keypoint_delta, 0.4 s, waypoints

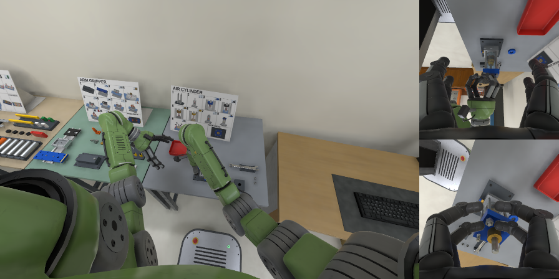R -61 684 332, 0 100 0, -37 0 93, 15, tips 18 -16 131, 18 15 130, -18 16 131, -18 -16 130. L -216 634 378, 64 76 -10, 15 0 99, 126, tips 18 74 147, 18 -74 147, -18 -74 147, -18 74 147. Base. Camera 835, 0 81 59, 100 0 0

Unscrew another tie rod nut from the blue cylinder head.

R499500504490501500508500504t500500500i500500500m500500500r500500500 L500500500 B500500500
